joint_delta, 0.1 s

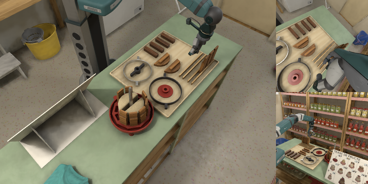R joints 15 64 44 76 -91, 668 -195 205, -21 -57 -80, 14 79 -60, 24, tips 16 20 106, 16 74 108, 6 44 74. Torso joints 697. Base. Camera 720 -993 992, -22 52 -83, 92 39 0

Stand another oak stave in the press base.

R477501496502342501t500501500i500499500m500500500 B500500500
